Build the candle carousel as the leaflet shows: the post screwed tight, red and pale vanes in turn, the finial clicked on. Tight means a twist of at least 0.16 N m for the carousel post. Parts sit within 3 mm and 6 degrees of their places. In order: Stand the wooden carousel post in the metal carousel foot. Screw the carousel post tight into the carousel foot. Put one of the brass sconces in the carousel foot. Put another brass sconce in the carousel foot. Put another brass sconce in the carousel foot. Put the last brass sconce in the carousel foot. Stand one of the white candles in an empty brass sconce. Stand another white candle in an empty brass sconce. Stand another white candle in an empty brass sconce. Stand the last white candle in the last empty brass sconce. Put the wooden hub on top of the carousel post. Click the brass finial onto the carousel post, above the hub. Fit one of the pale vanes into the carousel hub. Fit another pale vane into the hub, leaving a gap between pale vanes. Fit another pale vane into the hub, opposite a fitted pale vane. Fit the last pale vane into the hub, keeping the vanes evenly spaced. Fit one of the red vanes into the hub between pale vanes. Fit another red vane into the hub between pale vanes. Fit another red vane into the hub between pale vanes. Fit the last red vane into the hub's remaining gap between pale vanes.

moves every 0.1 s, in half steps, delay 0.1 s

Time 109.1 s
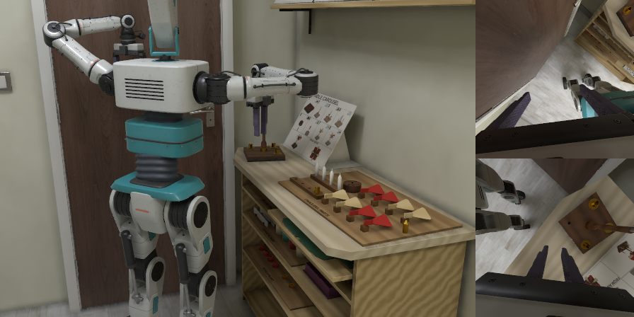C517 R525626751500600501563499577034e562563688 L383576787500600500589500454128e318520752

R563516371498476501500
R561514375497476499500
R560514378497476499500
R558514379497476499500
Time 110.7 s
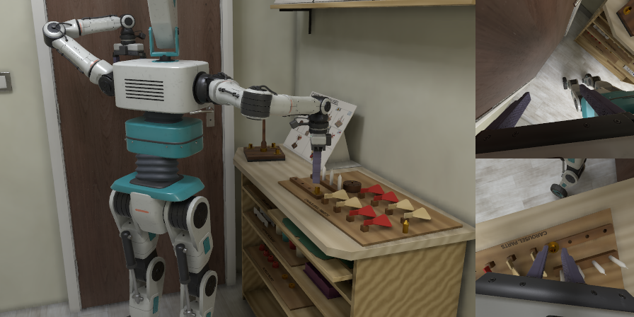C517 R569644655500600500510500599034e515565604 L383576787500600501589500454128e318520752

hold
R500500500
hold
hold
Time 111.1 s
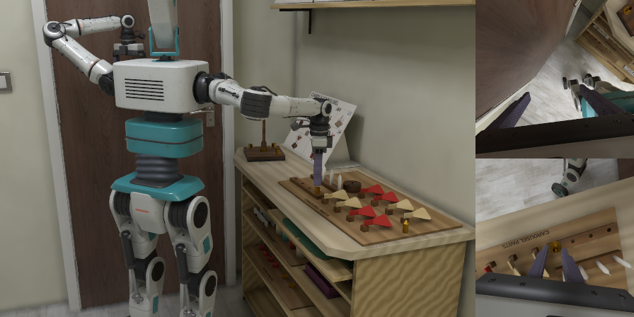C517 R569645654500600500510500599034e515565604 L383576787500600501589500454128e318520752

R501506502
R501514502
R503524501
R503530501
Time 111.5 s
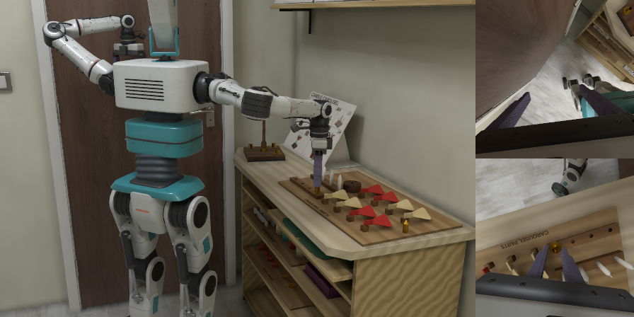C517 R569647654500600500510500599034e515565604 L383576787500600501589500454128e318520752

R501526502
R501520502
R501512502
R501506502
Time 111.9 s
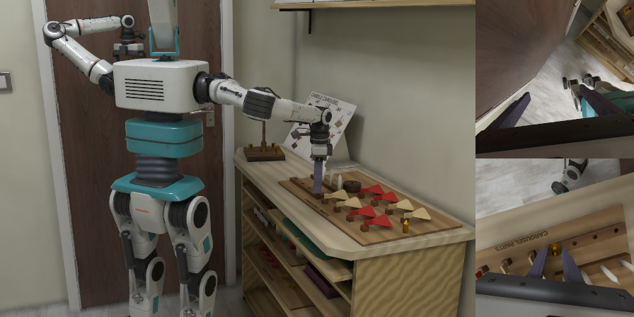C517 R569652655500600500510500599034e517565605 L383576787500600501589500454128e318520752

R500502500
hold
R499500498500500500466
hold
R500500500
hold
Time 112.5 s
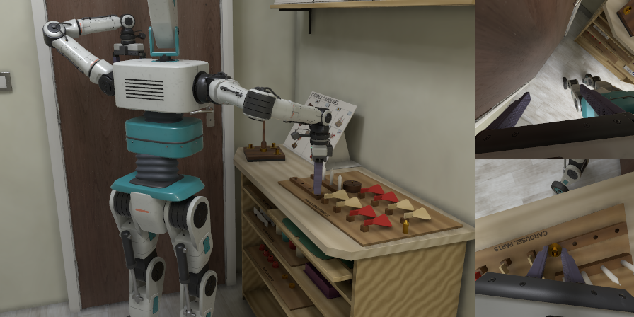C517 R570653655500600500510500599034e517566605 L383576787500600501589500454128e318520752

hold
hold
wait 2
R500484500e494502497
R497466504e491500496
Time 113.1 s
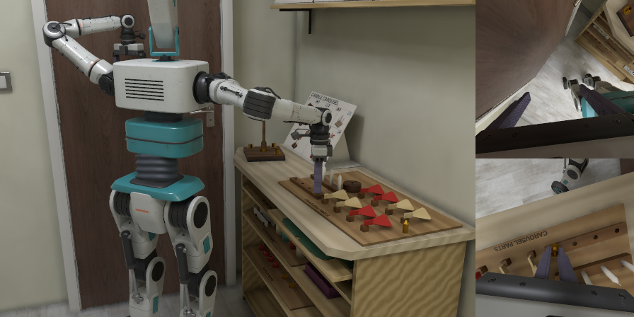C517 R569652655500600500510500599017e516566605 L383576787500600501589500454128e318520752

R494448514500498500500e495494498
R488436533500496500500e504490503
R472440567500492500500e521492509
R457450598500488500500e544496520
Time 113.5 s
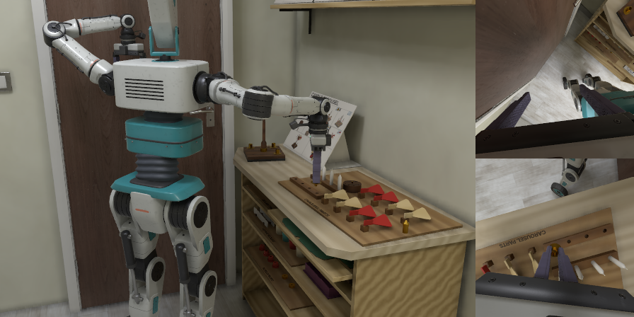C517 R568642658501600500509500600017e516565605 L383576787500600501589500454128e318520752

R450464615498482501500e566500535
R447474623501480502500e583502549
R447486626501480502500e594502566
R447494626501480502500e599502584
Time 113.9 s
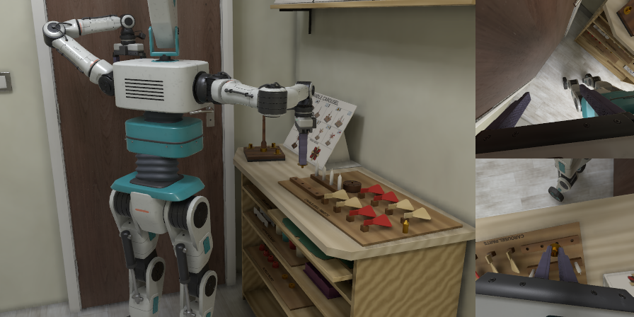C517 R556633685501600499495501600017e535564616 L383576787500600501589500454128e318520752

R447496626501478502500e596502601
R448494625503478501500e589502613
R450498624503480501500
R452502623501480502500
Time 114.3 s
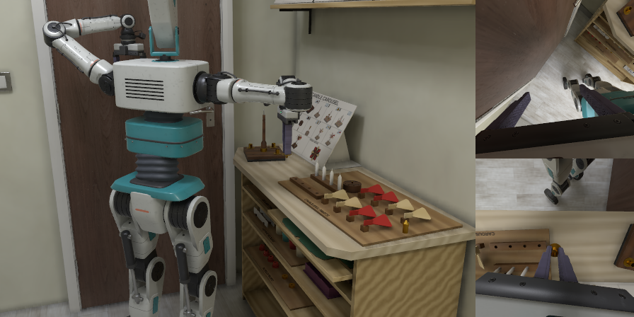C517 R544632712501600499479501598017e555565642 L383576787500600501589500454128e318520752

R452502623501480502500
R450502624503480501500
R449504626503480501500
R449508626503480501500
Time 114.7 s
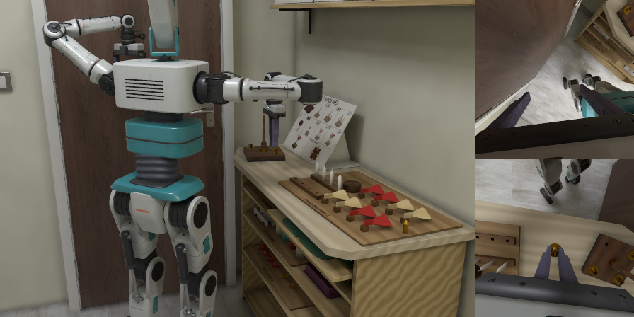C517 R534632736500600499466501594017e562565667 L383576787500600501589501454128e318520752

R448510625503480501500e487500638
R451512621502480499500
R459514606502486499500
R469520582503492501500
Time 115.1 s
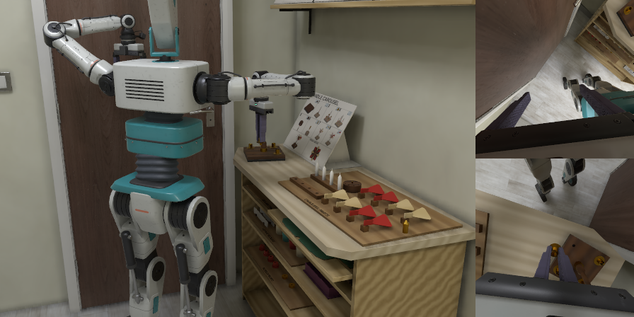C517 R521635766500600498451502587017e558566704 L383576787500600501589501454128e318520752

R482522552
R493522529502498499500
R498512513
hold
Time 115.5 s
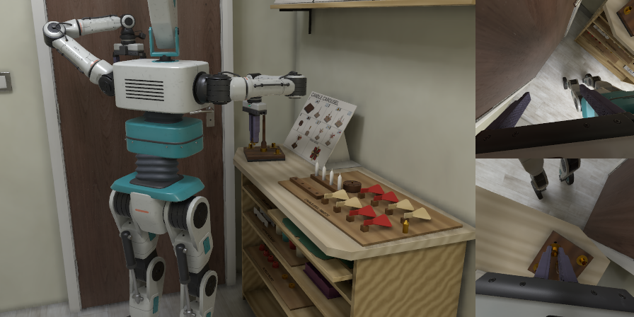C517 R517639776500600499448501586017e554568711 L383576787500600501589500454128e318520752

hold
hold
hold
hold
R499508498
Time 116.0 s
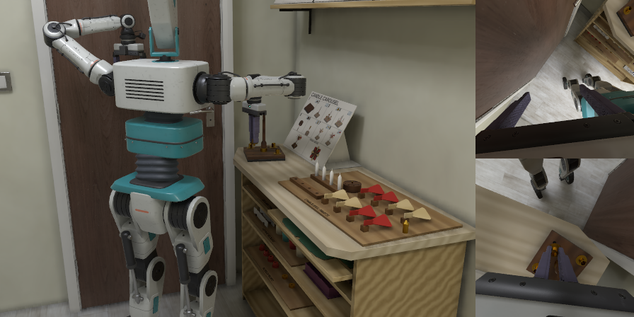C517 R517639776500600499448501586017e554568711 L383576787500600501589500454128e318520752

R495516496501500502500
R494524494
R497530495503500501500
R499530494
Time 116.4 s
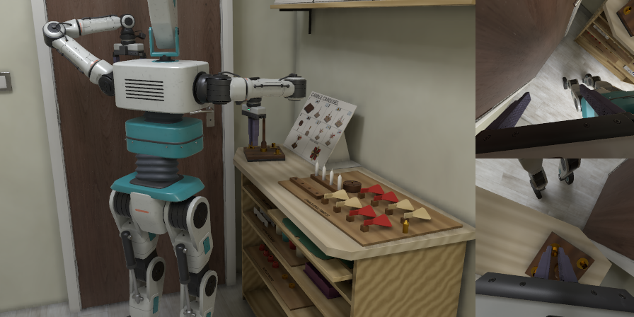C517 R516643775500600500448500586017e555570711 L383576787500600501589500454128e318520752

R500526496
R499518498
R497510499
hold
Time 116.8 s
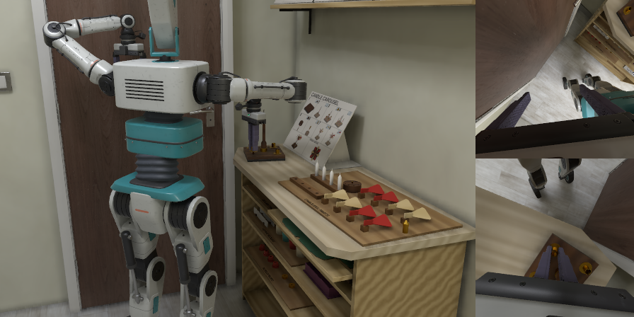C517 R516648774500600500448499586017e555572710 L383576787500600501589500454128e318520752

R500502500
hold
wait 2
R501500502
R501502502498500501500
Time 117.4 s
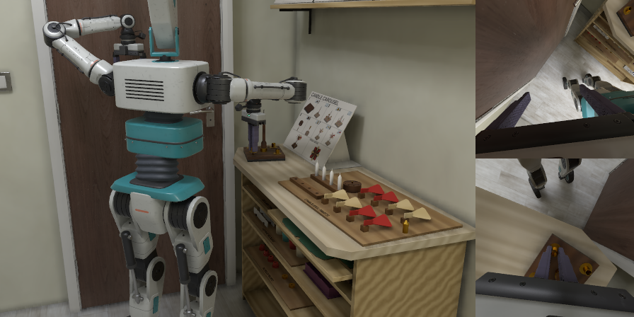C517 R516649774500600500448499586017e555573710 L383576787500600501589500454128e318520752

R501506502
R501508502
R500512500
R500516500
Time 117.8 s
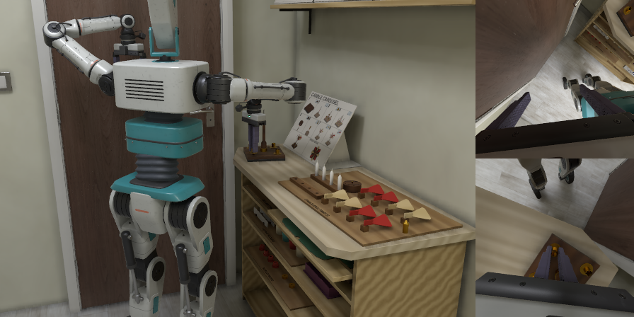C517 R516650775499600500448500586017e554573710 L383576787500600501589500454128e318520752

R500516500
R500510500
hold
hold
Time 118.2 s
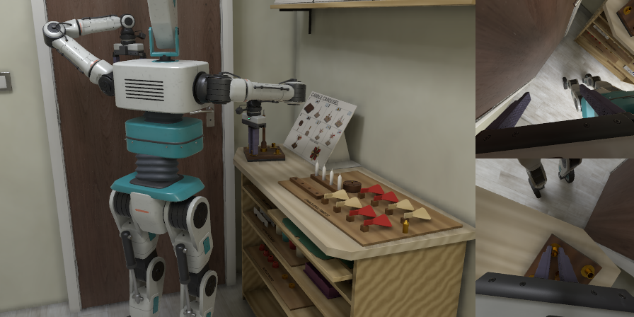C517 R516652775500600500448500586017e554574710 L383576787500600501589500454128e318520752

R500504500500500500515
hold
hold
hold
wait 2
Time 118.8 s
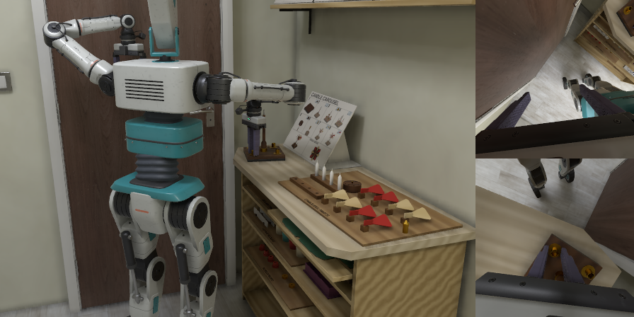C517 R516653775499600500448500586032e554574710 L383576787500600501589500454128e318520752

R499500498
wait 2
R500486500
R502468499
R506444494
R515428485500502500503
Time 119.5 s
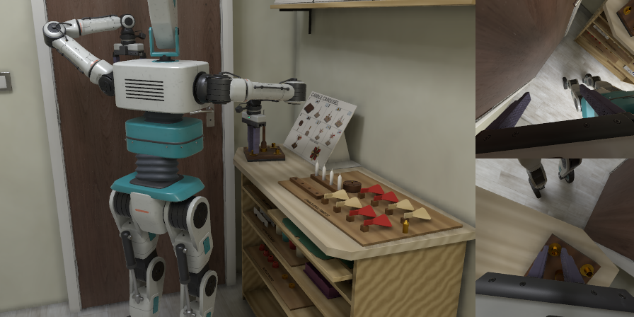C517 R516648774499600500448500586032e555572709 L383576787500600501589500454128e318520752

R534426462
R554430435500504500500
R570442413500506500495e530470398
R577456402498508501500e524476383
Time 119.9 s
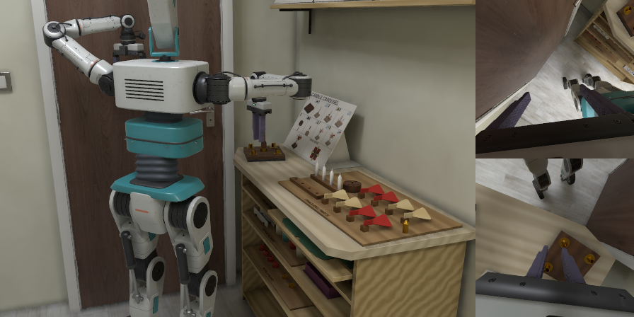C517 R525632764500600501450499587035e561565693 L383576787500600501589500454128e318520752

R580472394498508501500
R581482392497506499505
R581490392497506499500
R583496395497508499500
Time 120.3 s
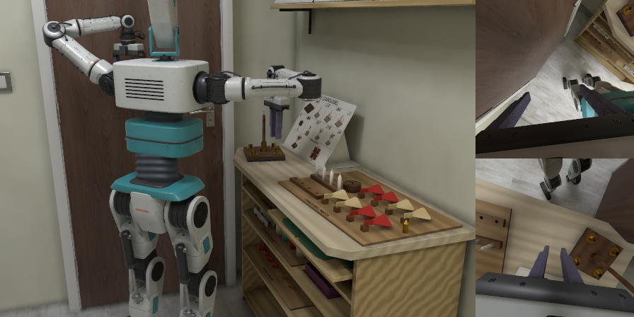C517 R543626741499600501455499589030e562564664 L383576787500600501589500454128e318520752

R582504393497508499500
R580510394499508498500
R579516397499506498500
R576524403499506498500
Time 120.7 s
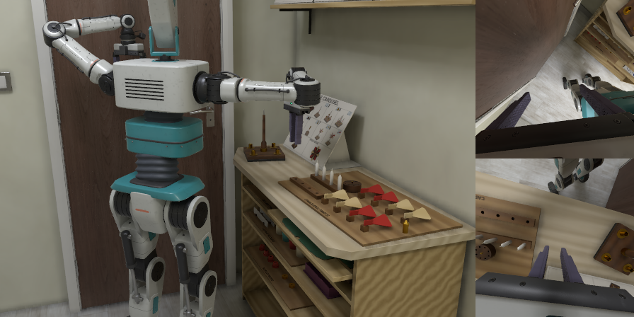C517 R561627718500600501460499592030e554564640 L383576787500600501589500454128e318520752

R564532421497506499500e468504444
R551534439e479506464
R534532462499502498500e489502479
R517524482e494498489
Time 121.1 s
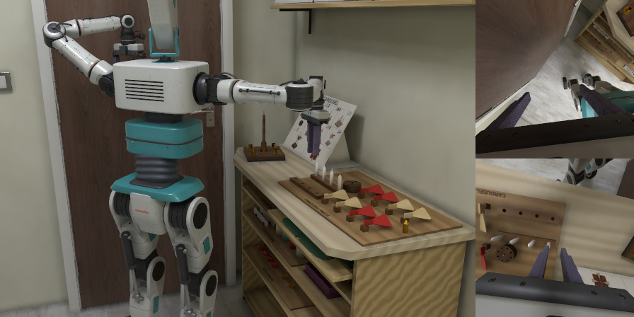C517 R573633703500600500463500593030e549565632 L383576787500600501589500454128e318521751

R505514493e500500496
R502504499
hold
hold
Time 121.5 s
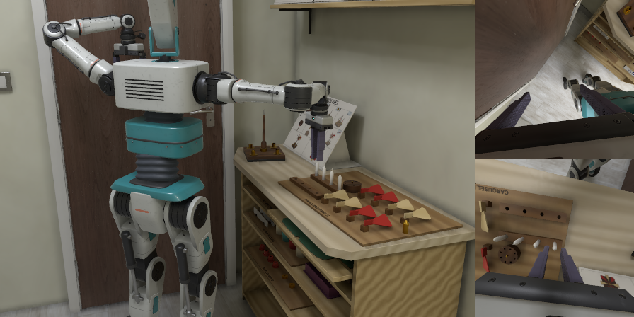C517 R576637701500600500464500593030e548564631 L383576787500600501589500454128e318520752

R500512500
R500524500
R500532500
R501536502
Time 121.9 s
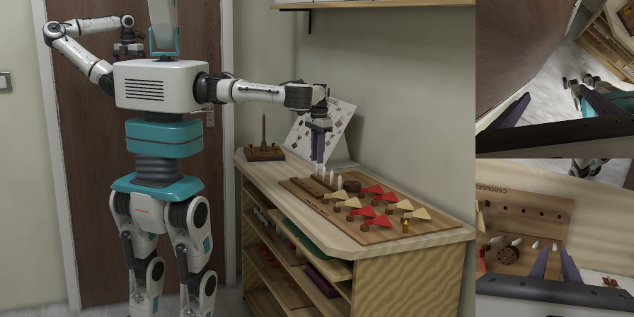C517 R576640701500600500464500593030e549564631 L383576787500600501589500454128e318520752

R498534501
R498526501500500500500
R500516500
R500508500
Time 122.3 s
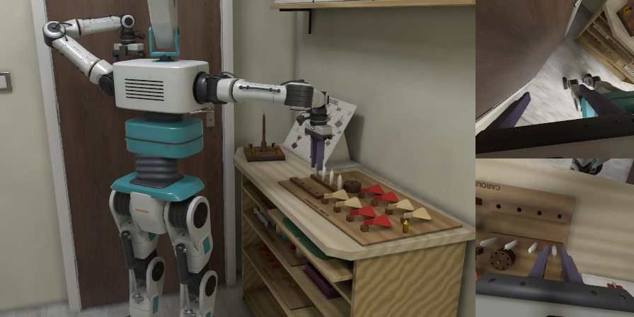C517 R576647701500600500464500593030e549564632 L383576787500600501589500454128e318520752

R500504500
hold
hold
R500498500500500500470
hold
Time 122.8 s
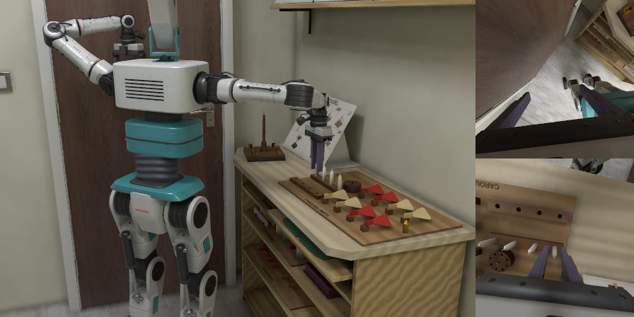C517 R576648701500600500464500593030e550564632 L383576787500600501589500454128e318520752

hold
hold
hold
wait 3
R500486500
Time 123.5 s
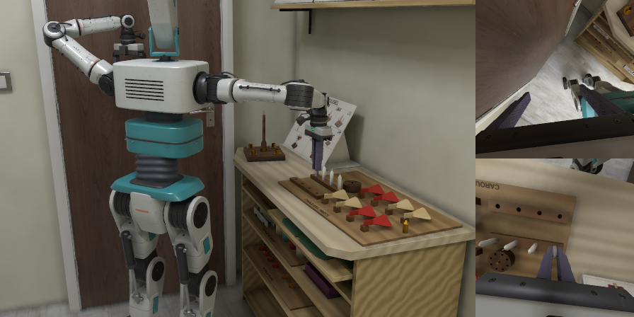C517 R576647701500600500464500593011e550564632 L383576787500600501589500454128e318520752

R498468501
R493448508
R485436519
R466436543499498503500
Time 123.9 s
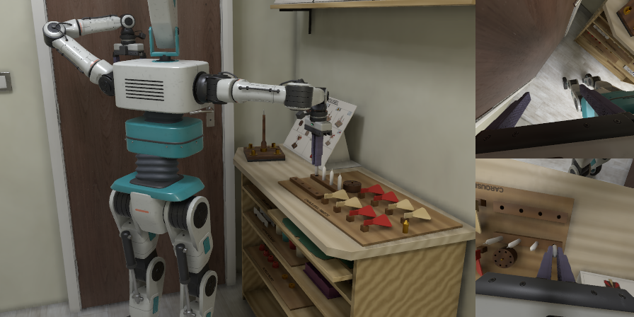C517 R575641701501600500464500593011e549564632 L383576787500600501589500454128e318520752

R447446567499494503500
R432462586500494500500
R424478595500494500500
R419488599500492500500
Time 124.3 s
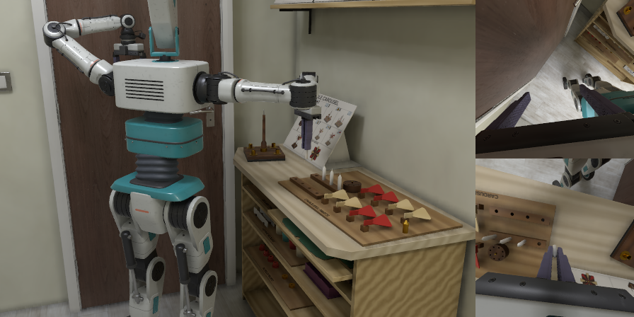C517 R564629715500600500461500592011e554564640 L383576787500600501589500454128e318520752

R417492603501492502500e536494606
R418496607501492502500
R423498607501494502500
R421506603501494502500
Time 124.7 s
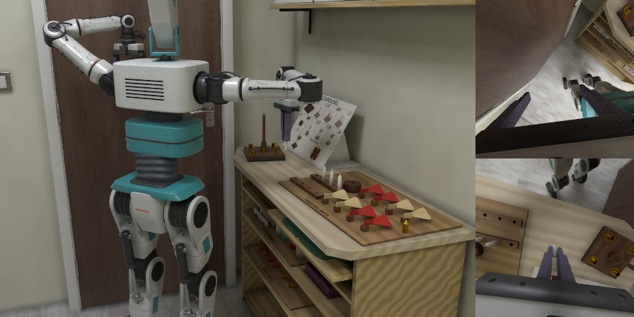C517 R544627740500600499455501589011e563564671 L383576787500600501589501454128e318520752

R420508601503492501500
R419512599503492501500e485498621
R422518596503494501500e474498618
R436524584502496499500
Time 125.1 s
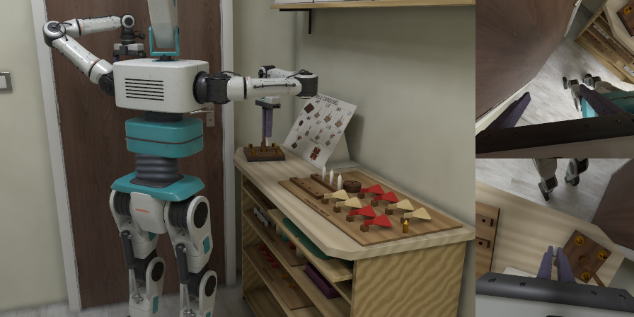C517 R528628759500600499451501587011e561564692 L383576787500600501589501454128e318520752

R451526565503496501500
R471524540503498501500
R488522520
R495514507
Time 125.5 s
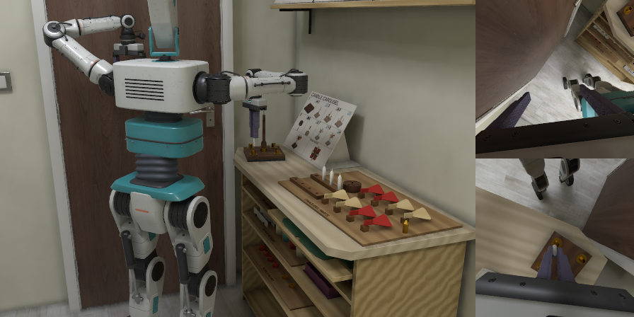C517 R517634774500600499449501586011e555565709 L383576787500600501589500454128e318520752

hold
hold
hold
hold
R500502500
